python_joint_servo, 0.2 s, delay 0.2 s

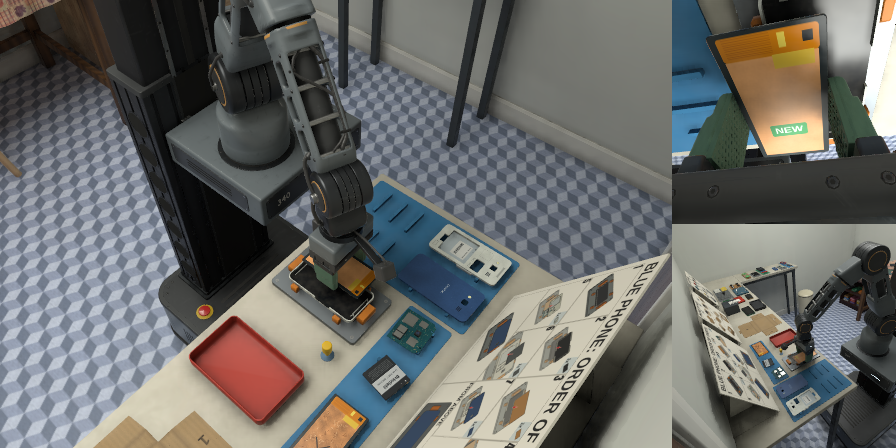R joints 21 17 123 1 41 -23, 405 -134 49, 0 1 -100, 1 -100 -1, 63. Torso joints 467. Camera 769 -560 851, -42 47 -78, 76 66 -1
arm.servo_j([0.375, 0.289, 2.144, 0.010, 0.712, -0.394])
arm.gripper.move(0.063)
torso.move(0.467)

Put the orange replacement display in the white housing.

arm.servo_j([0.434, 0.344, 2.092, -0.004, 0.705, -0.431])
arm.gripper.move(0.060)
